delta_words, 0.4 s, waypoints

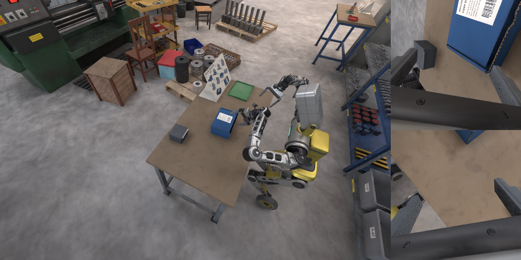R 574 870 969, -51 85 -10, -58 -26 77, 110. L 309 880 780, -68 67 31, 60 75 -28, 110. Base. Camera 1081, 1 79 61, 100 -2 0

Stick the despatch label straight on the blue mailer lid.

R right 0 tipaway 0 L right 12 up 12 near 25 tipaway 0 B500500500
